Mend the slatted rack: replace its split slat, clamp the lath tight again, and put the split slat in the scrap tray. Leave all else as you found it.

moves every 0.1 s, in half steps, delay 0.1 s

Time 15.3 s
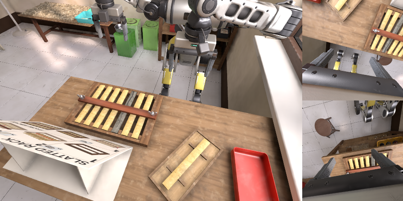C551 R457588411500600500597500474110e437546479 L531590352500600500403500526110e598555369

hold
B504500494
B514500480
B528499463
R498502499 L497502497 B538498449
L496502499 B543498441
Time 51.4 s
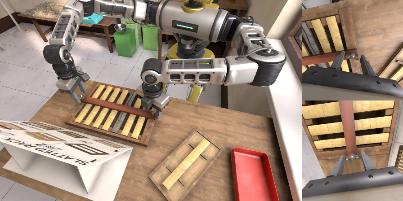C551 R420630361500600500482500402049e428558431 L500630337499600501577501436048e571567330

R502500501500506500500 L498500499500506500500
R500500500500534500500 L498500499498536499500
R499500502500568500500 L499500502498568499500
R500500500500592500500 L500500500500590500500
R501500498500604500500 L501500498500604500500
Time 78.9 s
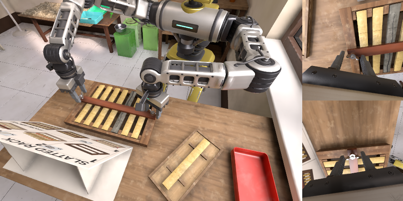C551 R420629361500600500517500599049e433549428 L499629337500600500423500564048e571573329

hold
R498500499500500500485 L500500500500500500485
hold
hold
hold
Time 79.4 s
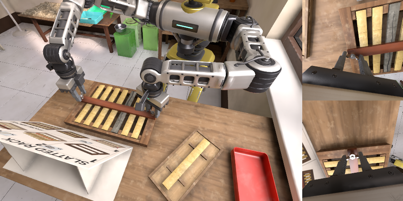C551 R420629361500600500518500598037e433549427 L499629337500600500424500565037e571572329

R500500500500494500500 L500500500500494500500
R500500500500464500500 L500500500500464500500
R500500500500432500500e490514509 L500500500500432500500
R497500501500410500500 L500500500500410500500
R498500499500396500500 L500500500500396500500
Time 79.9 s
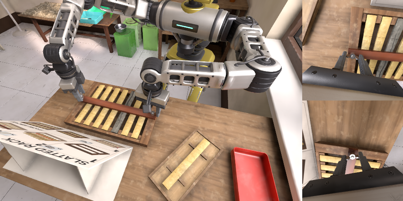C551 R420629361500600500482500598037e432550428 L499629337500600500406500534036e571572329

R498500499500392500500 L500500500500392500500
R500500500500392500500e490516509 L500500500500392500500e499488502
R500500500500390500500 L500500500500390500500
R500500500500390500500 L500500500500390500500
R500500500500392500500 L501500498500392500500
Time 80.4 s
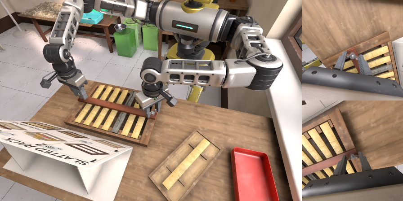C551 R420629361500600500406499535037e430554430 L499629337500600500423500436036e571570330

R500500500500392500500e494514506 L500500500500392500500
R501500498500390500500 L500500500500390500500
R501500498500390500500 L500500500500390500500
R501498498501392498500 L500500500502390501500
R501498498501392498500 L500500500502392501500e499486502
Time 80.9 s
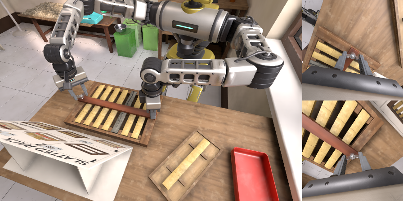C551 R420629361499600500423499437037e429557431 L499629337500600500516500401036e571569330

R503500499500400500500 L502500501501402498500
R502500501500416500500e500496500 L502500501501416498500
R500500500500452500500 L502500501500450500500
R501500498500484500500
L500500500500498500500
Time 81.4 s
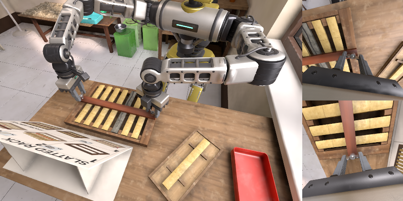C551 R420629361499600500481500402037e428557431 L499629337500600500576500435036e571567330

hold
R502500501500500500515 L500500500500500500512
R502500501500500500512
hold
hold
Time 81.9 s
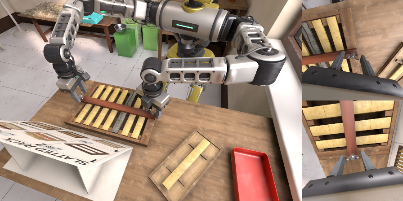C551 R420629361499600500483500402049e428557431 L499629337500600500577500436048e571567330

R498500499500506500500 L500500500500506500500
R500500500500534500500 L500500500500536500500
R500500500500568500500 L500500500500568500500
R500500500498592499500 L500500500500590500500
R500500500498604499500 L500500500500604500500
